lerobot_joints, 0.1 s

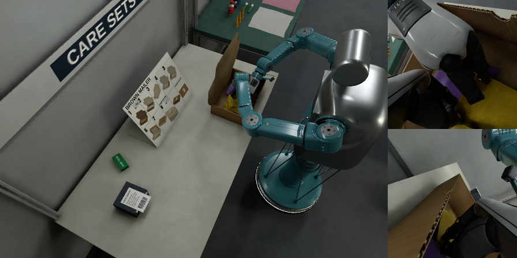R joints 74 46 -89 107 84 -28 -42, 480 -66 32, 30 21 -93, 0 97 22, 0, tips 13 36 125, 22 50 126, 1 52 126. L joints 78 3 -79 70 65 -64 -33, 549 -65 32, 27 22 -94, 0 97 23, 0, tips 16 -39 124, 22 -52 126, 6 -49 124. Torso joints 258. Base. Camera 341 915 1228, 22 -48 -85, -90 -43 0
{"right_j1.pos": 74.3, "right_j2.pos": 46.4, "right_j3.pos": -88.8, "right_j4.pos": 107.2, "right_j5.pos": 84.2, "right_j6.pos": -27.8, "right_j7.pos": -41.8, "right_grip.pos": 0, "right_thumb_x.pos": 13.1, "right_thumb_y.pos": 35.8, "right_thumb_z.pos": 124.9, "right_index_x.pos": 21.9, "right_index_y.pos": 49.8, "right_index_z.pos": 125.5, "right_middle_x.pos": 1.2, "right_middle_y.pos": 51.7, "right_middle_z.pos": 125.7, "left_j1.pos": 77.9, "left_j2.pos": 3.5, "left_j3.pos": -78.8, "left_j4.pos": 69.7, "left_j5.pos": 65.2, "left_j6.pos": -63.7, "left_j7.pos": -33.0, "left_grip.pos": 0, "left_thumb_x.pos": 16.3, "left_thumb_y.pos": -39.3, "left_thumb_z.pos": 124.3, "left_index_x.pos": 22.1, "left_index_y.pos": -52.3, "left_index_z.pos": 126.0, "left_middle_x.pos": 6.2, "left_middle_y.pos": -49.3, "left_middle_z.pos": 123.8, "t1.pos": 257.7, "forward.pos": 0.0, "left.pos": 0.0, "turn_left.pos": 0.0}

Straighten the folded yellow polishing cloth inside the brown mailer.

{"right_j1.pos": 74.3, "right_j2.pos": 46.4, "right_j3.pos": -88.8, "right_j4.pos": 107.2, "right_j5.pos": 84.2, "right_j6.pos": -27.8, "right_j7.pos": -41.8, "right_grip.pos": 0, "right_thumb_x.pos": 19.0, "right_thumb_y.pos": 72.0, "right_thumb_z.pos": 107.5, "right_index_x.pos": 17.9, "right_index_y.pos": 26.9, "right_index_z.pos": 113.5, "right_middle_x.pos": 4.7, "right_middle_y.pos": 39.5, "right_middle_z.pos": 118.9, "left_j1.pos": 78.6, "left_j2.pos": 3.6, "left_j3.pos": -78.3, "left_j4.pos": 70.2, "left_j5.pos": 65.6, "left_j6.pos": -64.5, "left_j7.pos": -32.7, "left_grip.pos": 37, "left_thumb_x.pos": 15.3, "left_thumb_y.pos": -18.3, "left_thumb_z.pos": 124.7, "left_index_x.pos": 21.0, "left_index_y.pos": -73.6, "left_index_z.pos": 126.0, "left_middle_x.pos": 4.4, "left_middle_y.pos": -71.4, "left_middle_z.pos": 125.9, "t1.pos": 257.6, "forward.pos": 0.0, "left.pos": 0.0, "turn_left.pos": 0.0}
